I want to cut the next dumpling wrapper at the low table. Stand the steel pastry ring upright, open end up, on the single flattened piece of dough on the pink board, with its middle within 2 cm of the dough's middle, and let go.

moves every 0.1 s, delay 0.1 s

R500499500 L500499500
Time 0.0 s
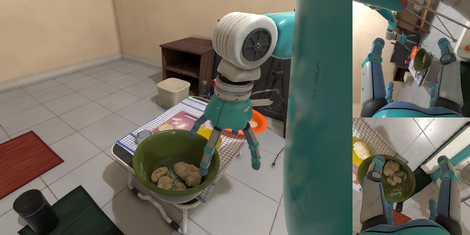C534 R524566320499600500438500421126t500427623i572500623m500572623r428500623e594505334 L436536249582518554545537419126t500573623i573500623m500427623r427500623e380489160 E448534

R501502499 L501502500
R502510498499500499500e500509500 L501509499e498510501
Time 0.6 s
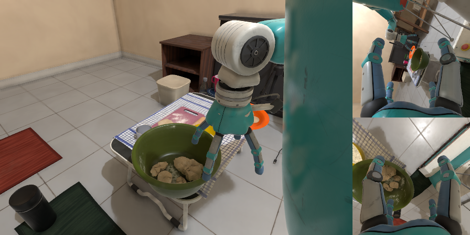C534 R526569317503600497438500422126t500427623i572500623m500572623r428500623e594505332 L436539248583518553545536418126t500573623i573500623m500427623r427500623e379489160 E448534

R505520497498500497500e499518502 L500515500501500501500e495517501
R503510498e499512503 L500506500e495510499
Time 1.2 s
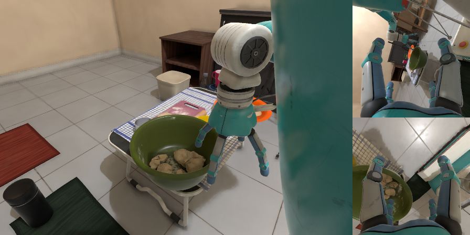C534 R530570319506600495438500422126t500427623i572500623m500572623r428500623e596505336 L438536251583518553545537419126t500573623i573500623m500427623r427500623e379489163 E448534

E530500
hold
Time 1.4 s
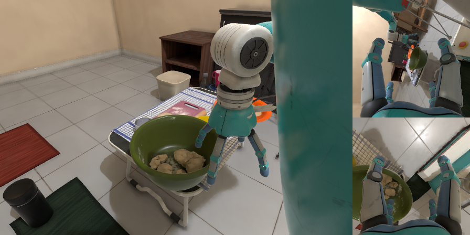C534 R530570319506600495438500422126t500427623i572500623m500572623r428500623e596505335 L439537251583518553545537418126t500573623i573500623m500427623r427500623e379489163 E449534

hold
hold
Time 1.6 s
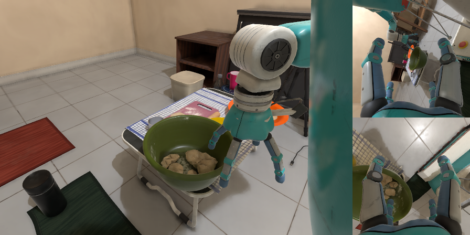C534 R536570316506600494432500427126t500427623i572500623m500572623r428500623e603506328 L440537256586518547538537415126t500573623i573500623m500427623r427500623e374489173 E453534

hold
hold
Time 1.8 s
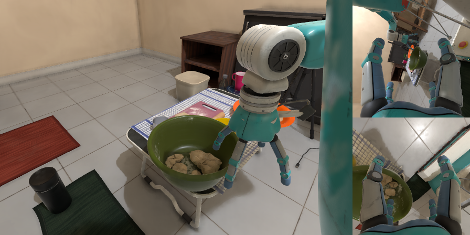C534 R535570315506600494430500428126t500427623i572500623m500572623r428500623e602505325 L437537257588518545536537414126t500573623i573500623m500427623r427500623e369489176 E454534

R499498501t500501500i499500500m500499500r501500500
R493497508t500509500i491500500m500491500r509500500
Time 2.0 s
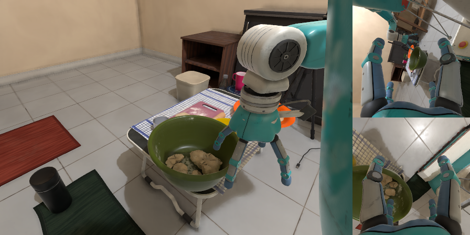C534 R535570315506600494430500429126t500427623i572500623m500572623r428500623e603505325 L438537257588518545536537414126t500573623i573500623m500427623r427500623e369489176 E454534

R485496517t500512500i488500500m500488500r512500500
R478494525t500511499i489500499m500489499r511500499
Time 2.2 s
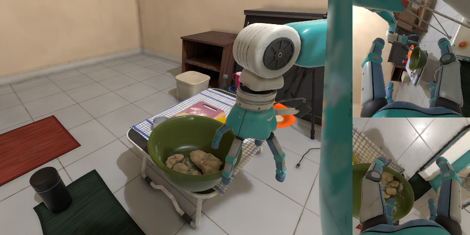C534 R533569317506600494430500429120t500433624i567500624m500567624r433500624e601506326 L437537257588518544536537414126t500573623i573500623m500427623r427500623e369489176 E454534

R474492531t500508499i490500499m500490499r510500499
R469490535t500506500i489500500m500489500r511500500
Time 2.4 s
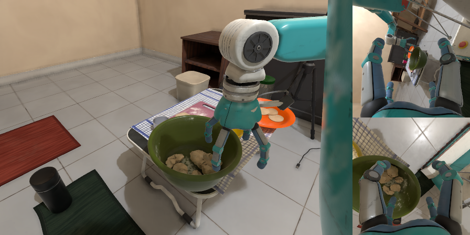C534 R528568324506600494430500429105t500440623i559500623m500559623r441500623e597508329 L438537257588518544536537414126t500573623i573500623m500427623r427500623e369489176 E454534

R467490538t500505500i495500500m500495500r505500500
R465489539t500505500i495500500m500495500r505500500
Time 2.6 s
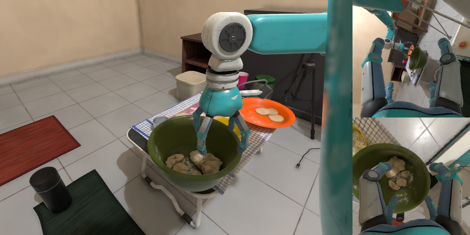C534 R521566332506600494430500429096t500444623i553500623m500553623r447500623e591509334 L438537257588518545536537414126t500573623i573500623m500427623r427500623e369489176 E454534

R465489539500499500500t500506500i496500500m500496500r504500500
R466490538501495499500t500503501i487500500m500487500r513500500e461506518
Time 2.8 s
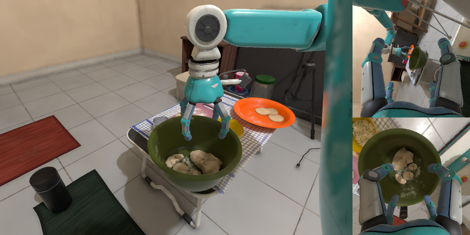C534 R513565341506600494430500429091t500447623i551500623m500551623r449500623e583511339 L438537257588518545536537414126t500573623i573500623m500427623r427500623e369489176 E454534

R465491539503490496500t500499500i498500500m500498500r502500500
R464492539506482493500t500504500i493500500m500493500r507500500e451492524
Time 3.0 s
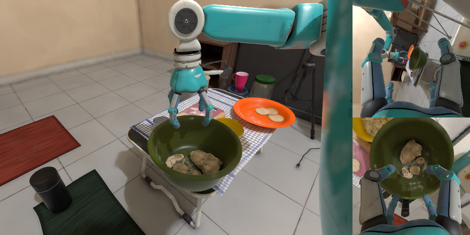C534 R506563349508600495434502425082t500449624i545500623m500545623r455500623e575512343 L438537257588518545536537414126t500573623i573500623m500427623r427500623e369489176 E454534

R465494539508476492500t500502500i504500500m500504500r496500500e451483524
R466497540509474491500r496500500
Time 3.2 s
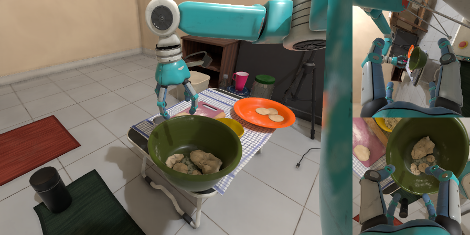C534 R498562358514599502446509416080t500451623i544500623m500544623r456500623e564511348 L438537257588518545536537414126t500573623i573500623m500427623r427500623e369489176 E454534

R467502540508474490500
R469508539508474490500
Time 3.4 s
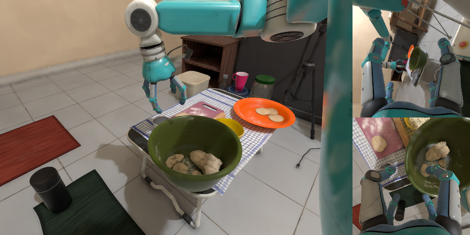C534 R491562367520597511465518408083t500451623i547500623m500547623r453500623e553507353 L437537257588518545536537414126t500573623i573500623m500427623r427500623e369489176 E454534

R472515538509474491500
R478524536509473491500
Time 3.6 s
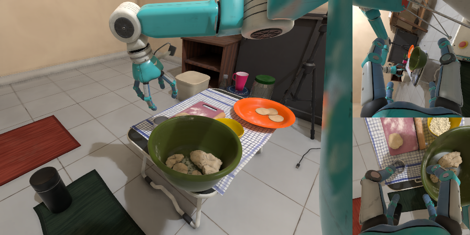C534 R484565376524595521484525404084t500451623i548500623m500548623r452500623e543506354 L438537257588518545536537414126t500573623i573500623m500427623r427500623e369489176 E454534

R485532532508474491500
R494535523507477492500e485514491
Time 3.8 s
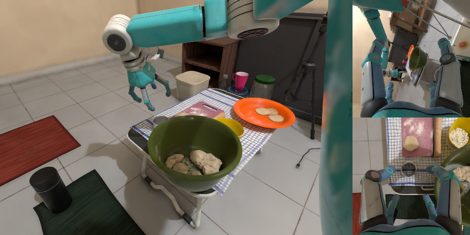C534 R480571384526591531506531405084t500451623i548500623m500548623r451500623e535506354 L438537257588518545536537414126t500573623i573500623m500427623r427500623e369489176 E454534

R501534514507480494500
R505529507505484495500
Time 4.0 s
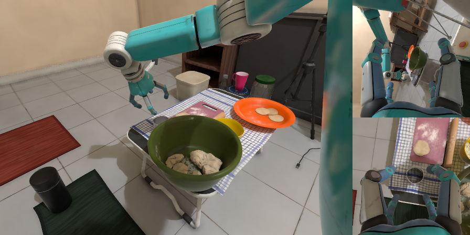C534 R479579389526588540523534409084t500451623i548500623m500548623r451500623e531509352 L438537257588518544536537414126t500573623i573500623m500427623r427500623e369489176 E454534

R505520503504489497500
R504510500502494499500
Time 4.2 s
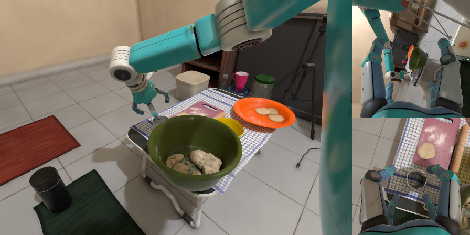C534 R480585391524586546534536413084t500451623i548500623m500548623r451500623e531511350 L438537257588518545536537414126t500573623i573500623m500427623r427500623e369489176 E454534

R502503499
R500499500500500500500
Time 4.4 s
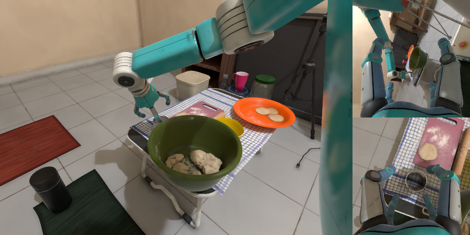C534 R480587391523585547537537415084t500451623i548500623m500548623r451500623e532512350 L438537257588518544536537414126t500573623i573500623m500427623r427500623e369489176 E454534

hold
R500498499
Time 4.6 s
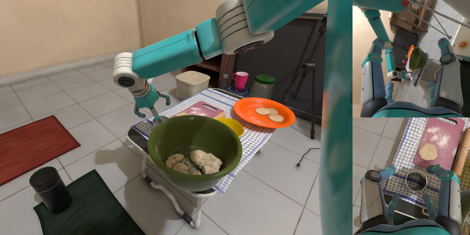C534 R480587391523585547537537415084t500451623i548500623m500548623r451500623e531512350 L438537257588518544536537414126t500573623i573500623m500427623r427500623e369489176 E454534

R501499499
R505503498499500501500
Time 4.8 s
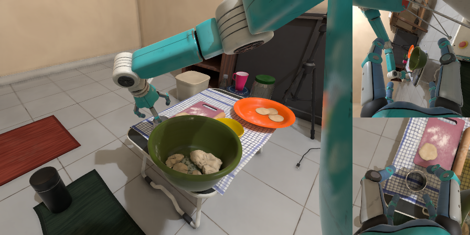C534 R480587391523585547537537415084t500451623i548500623m500548623r451500623e531512350 L438537257588518544536537414126t500573623i573500623m500427623r427500623e369489176 E454534

R508508497497500502500
R508513498495500502500
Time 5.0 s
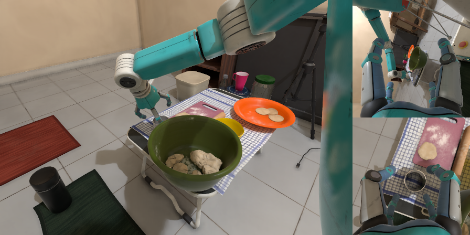C534 R482588390523586546537536414084t500451623i548500623m500548623r451500623e532513350 L438537257588518544536537414126t500573623i573500623m500427623r427500623e369489176 E454534

R507517500494500503500
R505519501495500503500
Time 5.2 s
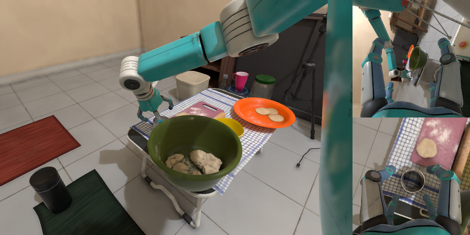C534 R483592390521588542536533413084t500451623i548500623m500548623r451500623e534513349 L438537257588518544536537414126t500573623i573500623m500427623r427500623e369489176 E454534

R503518502496500502500
R502516501497500501500
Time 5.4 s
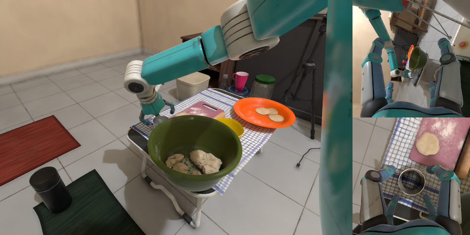C534 R484596390519590539535531412084t500451623i548500623m500548623r451500623e534515348 L438537257588518544536537414126t500573623i573500623m500427623r427500623e369489176 E454534

R502513501
R502509501
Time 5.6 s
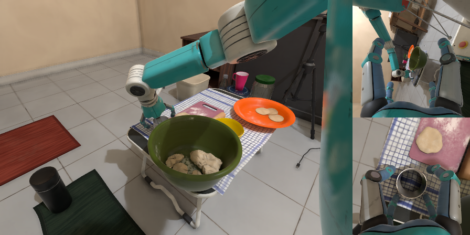C534 R485600391519591538535529411084t500451623i548500623m500548623r451500623e533516347 L438537257588518544536537414126t500573623i573500623m500427623r427500623e369489176 E454534

R501506501
R501502501
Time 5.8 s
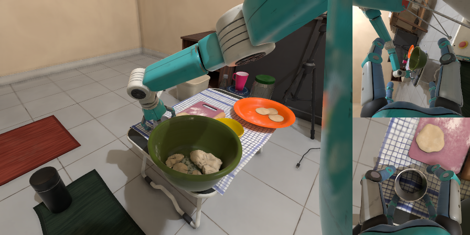C534 R485602391519591537535529411084t500451623i548500623m500548623r451500623e532517346 L438537257588518544536537414126t500573623i573500623m500427623r427500623e369489176 E454534

hold
hold
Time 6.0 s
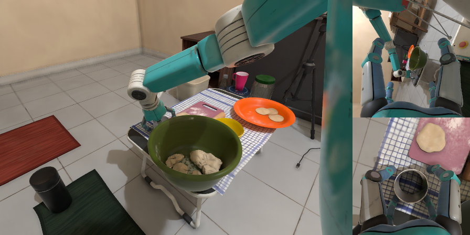C534 R485603391519591538535529411084t500451623i548500623m500548623r451500623e531518346 L438537257588518544536537414126t500573623i573500623m500427623r427500623e369489176 E454534

hold
hold
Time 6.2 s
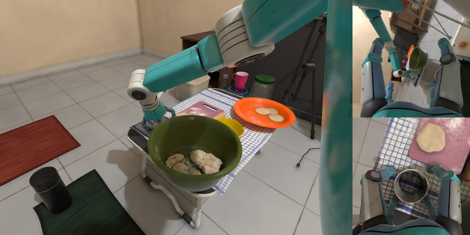C534 R485603391519591538535530411084t500451623i548500623m500548623r451500623e531518346 L438537257588518544536537414126t500573623i573500623m500427623r427500623e369489176 E454534

R500497500
hold
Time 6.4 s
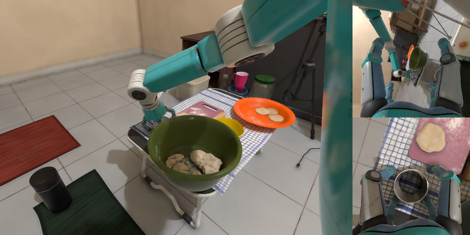C534 R485603391519591538535530411084t500451623i548500623m500548623r451500623e531518346 L438537257588518545536537414126t500573623i573500623m500427623r427500623e369489176 E454534

hold
hold
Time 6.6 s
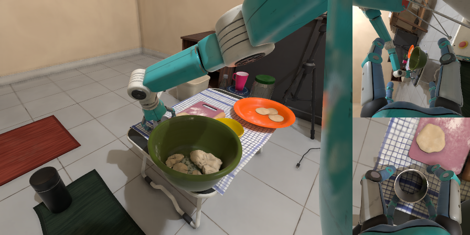C534 R485602391519591538535530411084t500451623i548500623m500548623r451500623e531518346 L438537257588518545536537414126t500573623i573500623m500427623r427500623e369489176 E454534

Rt500503500i497500500m500497500r503500500
Rt500512500i488500500m500488500r512500500
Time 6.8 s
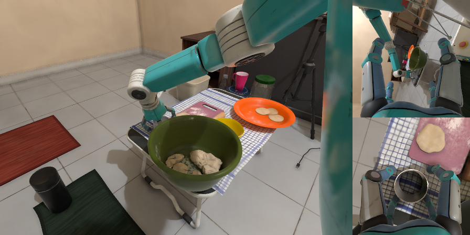C534 R485602391519591538535530411084t500451623i548500623m500548623r451500623e531518346 L438537257588518545536537414126t500573623i573500623m500427623r427500623e369489176 E454534

hold
Rt500512500i488500500m500488500r512500500
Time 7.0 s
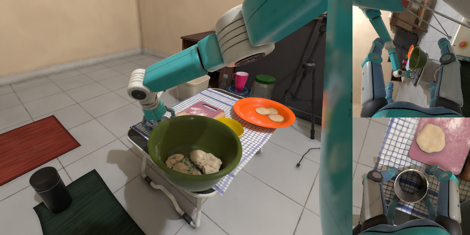C534 R485602391519591538535530411071t500458624i542500623m500542623r457500623e531517346 L438537257588518544536537414126t500573623i573500623m500427623r427500623e369489176 E454534

Rt500502499i497500499m500497499r503500499
Rt500504498i493500498m500493498r507500498
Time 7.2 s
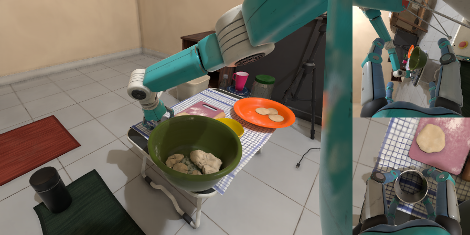C534 R485602391519591538535530411062t500462624i538500624m500538624r462500624e531517346 L438537257588518544536537414126t500573623i573500623m500427623r427500623e369489176 E454534

R501498499t500505498m500492498
R501493500r507500499
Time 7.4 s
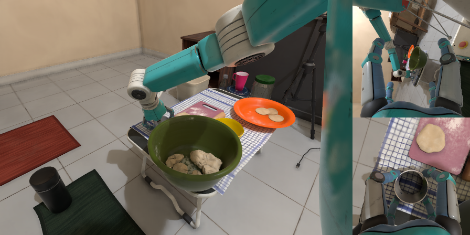C534 R485602391519591538535530411062t500462623i538500623m500538623r462500623e531517346 L438537257588518544536537414126t500573623i573500623m500427623r427500623e369489176 E454534

R502487502
R504481505
